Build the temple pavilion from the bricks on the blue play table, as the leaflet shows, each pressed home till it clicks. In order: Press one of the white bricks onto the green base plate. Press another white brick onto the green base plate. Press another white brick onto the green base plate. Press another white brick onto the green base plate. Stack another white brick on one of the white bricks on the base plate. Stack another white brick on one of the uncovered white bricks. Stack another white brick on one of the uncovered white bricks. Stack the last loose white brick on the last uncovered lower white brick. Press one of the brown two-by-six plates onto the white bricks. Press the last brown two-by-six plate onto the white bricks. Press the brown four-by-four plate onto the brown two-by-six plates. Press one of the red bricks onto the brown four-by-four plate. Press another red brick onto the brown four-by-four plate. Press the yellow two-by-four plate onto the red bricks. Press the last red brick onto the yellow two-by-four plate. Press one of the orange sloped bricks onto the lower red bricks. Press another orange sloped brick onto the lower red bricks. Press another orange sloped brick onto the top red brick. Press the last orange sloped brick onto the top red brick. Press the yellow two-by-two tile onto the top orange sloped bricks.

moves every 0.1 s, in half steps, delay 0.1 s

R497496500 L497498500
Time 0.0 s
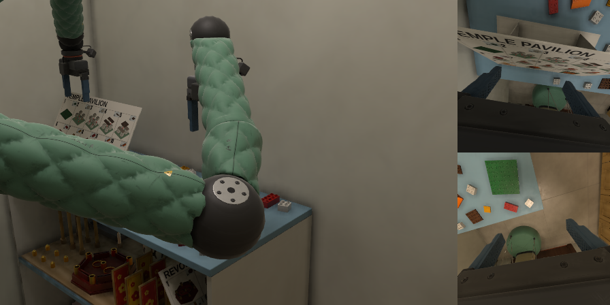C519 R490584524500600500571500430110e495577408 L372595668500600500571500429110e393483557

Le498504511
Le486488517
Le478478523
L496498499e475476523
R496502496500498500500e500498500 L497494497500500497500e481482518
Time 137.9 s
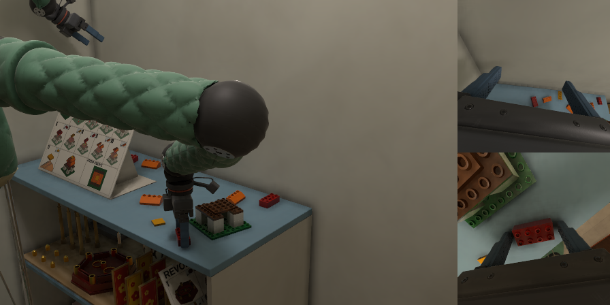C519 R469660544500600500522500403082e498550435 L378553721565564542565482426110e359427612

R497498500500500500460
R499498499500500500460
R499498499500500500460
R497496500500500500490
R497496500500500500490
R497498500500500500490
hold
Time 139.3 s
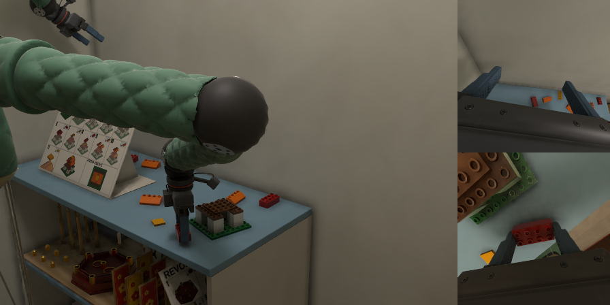C519 R469656544500600500525500403063e498548434 L378553721565564542565482426110e359428612

R544426543500472500500
R560438559500468500500
R566456564500470500500
R559474560500474500500e528484558
R549488547500480497500
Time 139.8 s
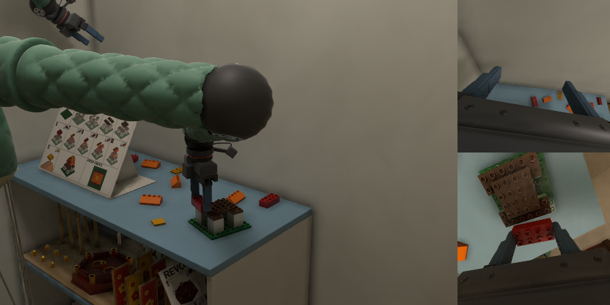C519 R483641556499600500548500412063e500544438 L378553721565564542565482426110e359428612

R534502533500488497500
R516510515
R503512506500498500500
R497508500
hold
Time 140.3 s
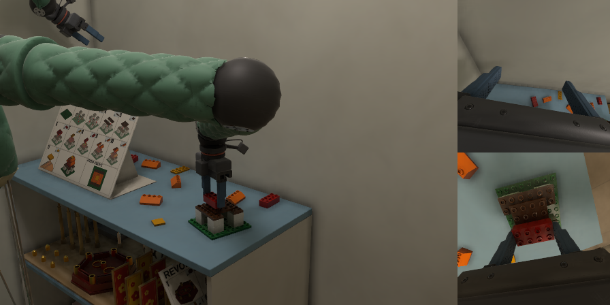C519 R489643562500600500555500416063e504543446 L378553721565564542565482426110e359427612

hold
hold
R497500500
R497502500
R497504500
R497504500
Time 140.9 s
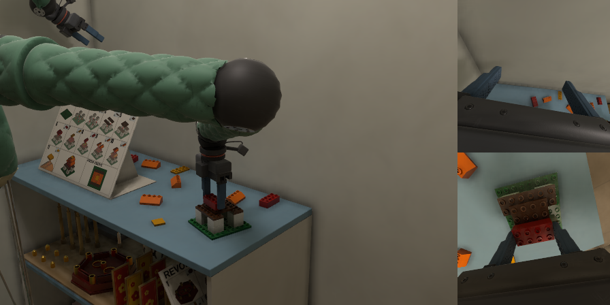C519 R489644563500600500555500416063e504543446 L378553721565564542565482426110e359427612

R497510500
R497516500
R497520500
R497524500
hold
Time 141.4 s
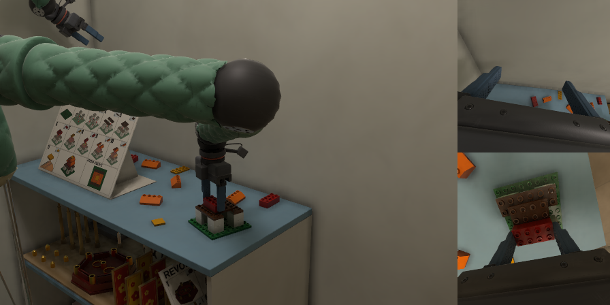C519 R489646563500600500555500416063e504544447 L378553721565564542565482426110e359427612

hold
R497510500
R497502500
hold
hold
R496500499
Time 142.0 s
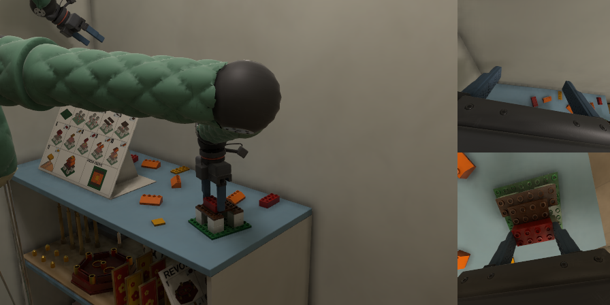C519 R489646563500600500555500416063e504544447 L378553721565564542565482426110e359428612

hold
R496500499500500500514
R496500499500500500511
hold
hold
R499496499
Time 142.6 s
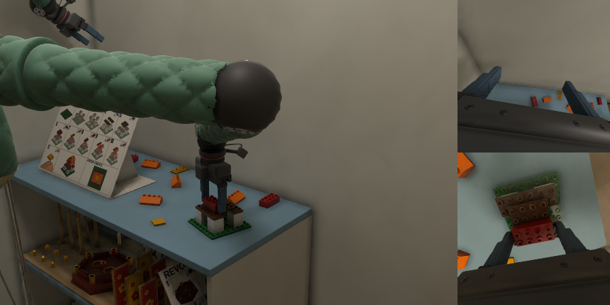C519 R489646563500600500555500416074e504544447 L378553721565564542565482426110e359427612

R499482499
R499466501
R493448510500502500500e504482507
R485440521500506503508
R471448547497516506500
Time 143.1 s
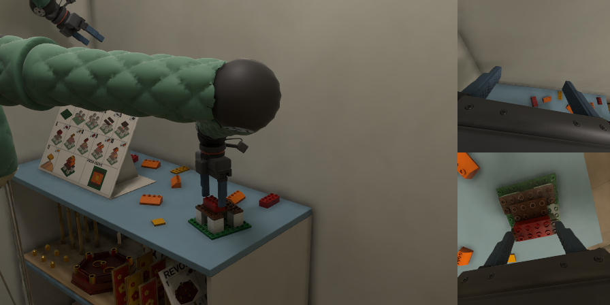C519 R489640563500600500554500416074e504542446 L378553721565564542565482426110e359427612

R459464571494524509500
R449478593493530510500
R445488600494534511500e534496620
R445494600496534513500e527498618
R442494600497534511500e523506617
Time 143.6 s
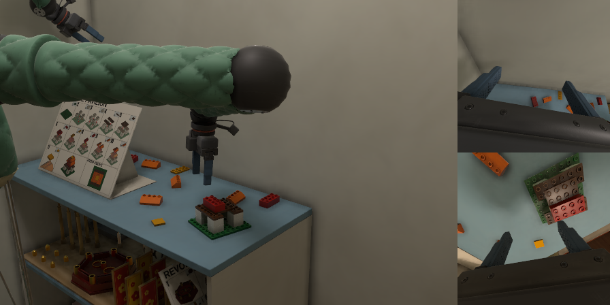C519 R479632581492600497535500406082e510540466 L378553721565564542565482426110e359427612

R442496597497534511500e517512611
R441494601499536513500e511512609
R442496603500536514500e506516606
R443498601502534513500e501518602
R442498603502534513500e498522596
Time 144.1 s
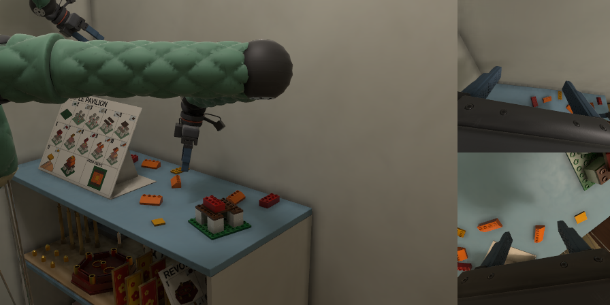C519 R465632607480598499505499400082e514541494 L378553721565564542565482426110e359427611

R441500601502534513500e496522593
R439500600503534514500
R436504600504534513500
R438504596506532511500
R436506594506528508500e481528588
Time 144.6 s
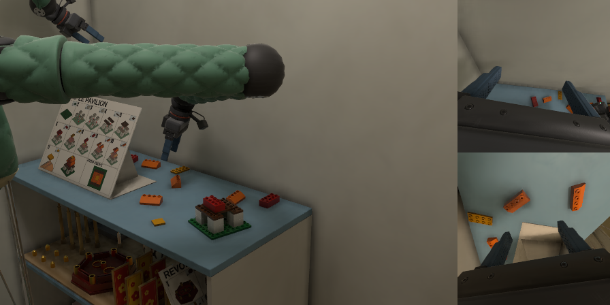C519 R450633633470595507475499403082e512546517 L378553721565564542565482426110e359428611

R433510594503518506500e476524599
R432512593503508503500e469520609
R432514590
R433512589
R432512590
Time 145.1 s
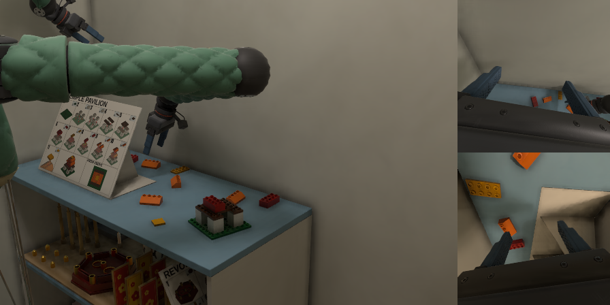C519 R434636657467593513462500408082e506550541 L378553721565564542565482426110e359427611

R433512589
R431512591e445522605
R433516586
R437520581
R444526571
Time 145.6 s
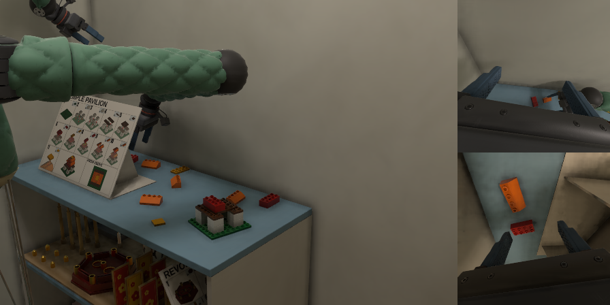C519 R417640681467593513462500408082e494555567 L378553721565564542565482426110e359427611

R457530556
R469532540
R486528520
R493520507
R499508499
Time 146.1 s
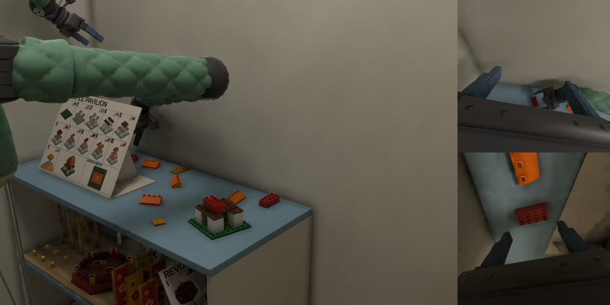C519 R407648694467593513462500408082e484561580 L378553721565564542565482426110e359427611

R500500497
hold
hold
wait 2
R501498496
hold
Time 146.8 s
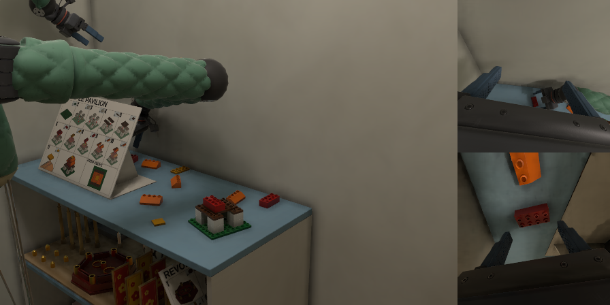C519 R406650694467593514462500408082e483562581 L378553721565564542565482426110e359427611

hold
R500496497
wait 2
R500508497
R499522496
R499534496
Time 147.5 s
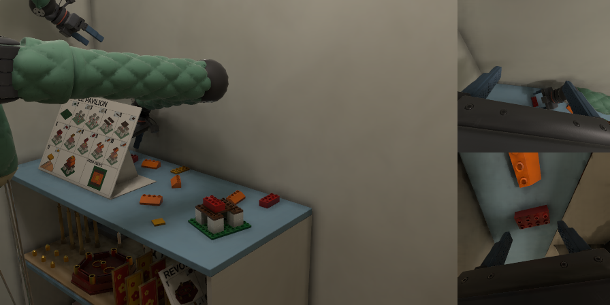C519 R407651694467593514462500408082e484563580 L378553721565564542565482426110e359427611

R499536499
R499528499
R497518497
R499508496
hold
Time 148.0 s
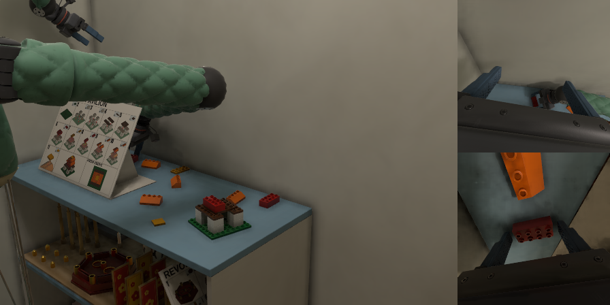C519 R407659694467593514462500408082e482567581 L378553721565564542565482426110e359427611

hold
R500496497500500500460
R501496499500500500460
R501498499500500500460
R499498499500500500490
R497498497500500500490
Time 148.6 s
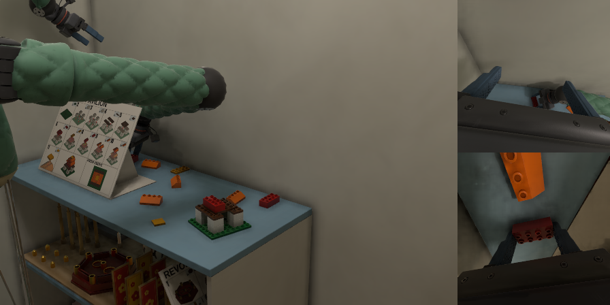C519 R407659694467593514462500408063e482568581 L378553721565564542565482426110e359427611

R499498499500500500490
R500498497e494502506
Re494502506
hold
hold
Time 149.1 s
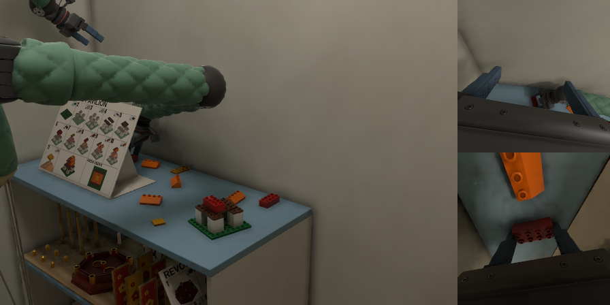C519 R407659694467593514462500408063e482567581 L378553721565564542565482426110e359427611

hold
R500482497
R504464493500504500500
R515440481500512500500
R531428466500520500500
R552430444500532500500
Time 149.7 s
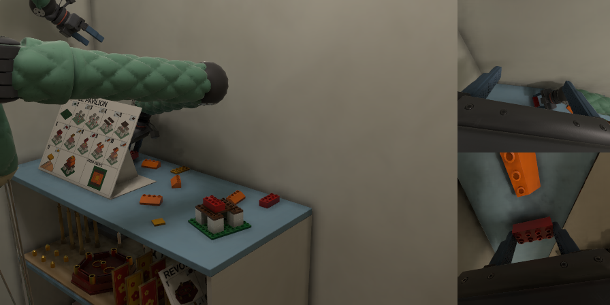C519 R407655693467593514460500408063e484563579 L378553721565564542565482426110e359427611

R564448428500542500500
R574466418500546500500
R577476416500546500500e553474409
R577482416499546501500e550478403
R577482416500546500500e544480403
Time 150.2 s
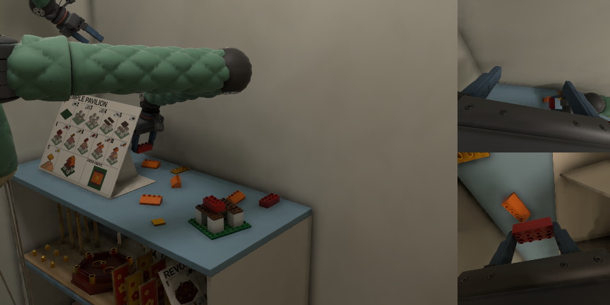C519 R424641675475593526430501429063e499552558 L378553721565564542565482426110e359427611

R575484414500546500500e540488399
R578482414500546500500e535488398
R579482413497548500500
R577484416497546500500
R578484414499546499500e520498399
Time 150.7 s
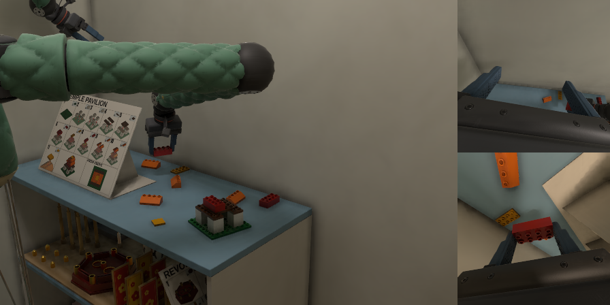C519 R444637654487593534407500463063e510546530 L378553721565564542565482426110e359427611

R574486416500546500500e516496401
R575484414500548500500e511496399
R574484416499546499500e507498404
R578482414499546499500e503498402
R575484414499546499500e500498402
